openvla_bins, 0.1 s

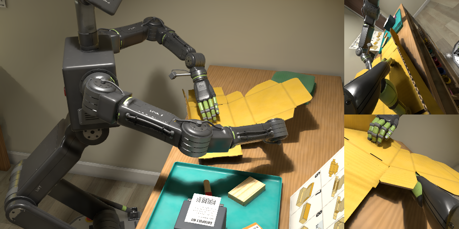R 322 123 1599, 3 74 67, 4 -67 74, 29, tips 54 104 74, 27 143 97, 4 153 102, -18 145 97, -40 124 84. L 136 3 1745, 28 86 43, -4 -44 90, 96, tips 15 36 106, 20 -130 107, 3 -130 108, -13 -130 105, -30 -124 85. Base. Camera 1732, -2 -86 -50

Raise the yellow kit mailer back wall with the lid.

128 128 128 128 128 128 77 129 127 128 128 128 128 128 128 128 128 128 128 128 128 128 128 129 129 132 128 128 255 128 128 128 129 128 128 128 128 128 128 128 128 128 128 128 128 128 128
